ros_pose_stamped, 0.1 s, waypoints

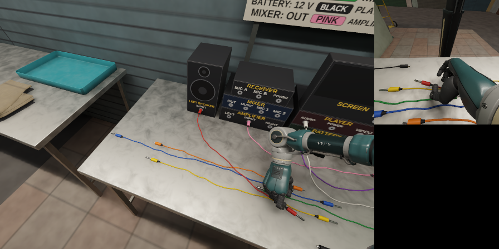R 305 -356 46, -38 -38 -84, -71 71 1, 13, tips 17 27 106, 17 67 108, 6 43 74, -10 40 66, -21 39 60. Base. Camera 132 -9 653, 67 -3 -74, -5 -100 0
pose: {position: {x: 0.3049, y: -0.3560, z: 0.0464}, orientation: {x: 0.367, y: -0.887, z: 0.104, w: 0.259}}
gripper: {position: 0.0129}
thumb: {thumb_x: 0.0169, thumb_y: 0.0271, thumb_z: 0.1061}
index: {index_x: 0.0172, index_y: 0.0669, index_z: 0.1081}
middle: {middle_x: 0.0064, middle_y: 0.0430, middle_z: 0.0739}
ring: {ring_x: -0.0099, ring_y: 0.0403, ring_z: 0.0660}
little: {little_x: -0.0214, little_y: 0.0393, little_z: 0.0596}
base: {forward: 0.0000, left: 0.0000, turn_left: 0.000}

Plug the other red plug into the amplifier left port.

pose: {position: {x: 0.3050, y: -0.3559, z: 0.0387}, orientation: {x: 0.370, y: -0.888, z: 0.106, w: 0.253}}
gripper: {position: 0.0130}
thumb: {thumb_x: 0.0165, thumb_y: 0.0275, thumb_z: 0.1058}
index: {index_x: 0.0180, index_y: 0.0677, index_z: 0.1084}
middle: {middle_x: 0.0063, middle_y: 0.0431, middle_z: 0.0740}
ring: {ring_x: -0.0099, ring_y: 0.0403, ring_z: 0.0654}
little: {little_x: -0.0212, little_y: 0.0394, little_z: 0.0597}
base: {forward: 0.0007, left: -0.0001, turn_left: 0.000}
